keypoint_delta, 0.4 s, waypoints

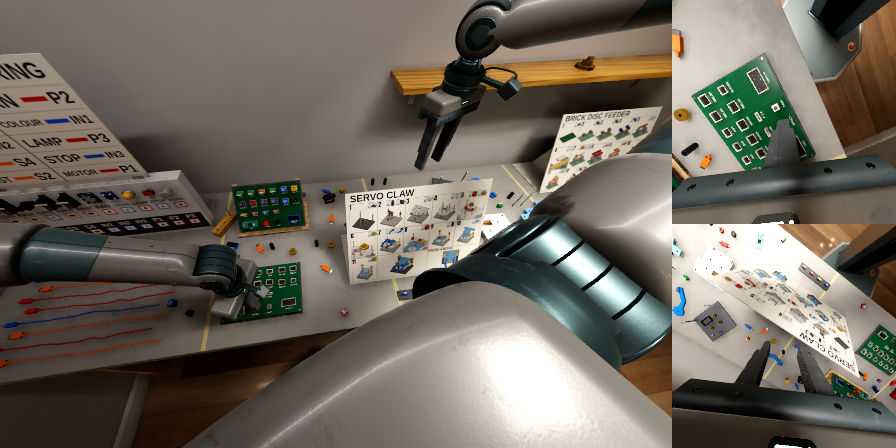R 235 365 466, 0 100 0, -84 0 -55, 50. L -232 651 186, 0 100 0, -19 0 -98, 0. Base. Head -33 54. Camera 699, 0 81 59, 100 0 0

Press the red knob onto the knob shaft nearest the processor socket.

R499501502500500500500500500 L499499500501500499501500499 B500500500
